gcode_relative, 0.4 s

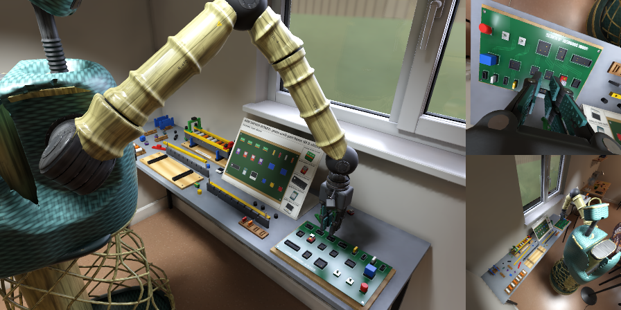R 726 -336 859, 0 -1 -100, -39 92 -1, 17. Base. Camera 166 -936 1515, 32 82 -47, 93 -37 -1

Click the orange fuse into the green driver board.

G91 G1 X-69.2 Y61.0 Z-7.9 A-0.2 B-0.4 C0.5 S17.0
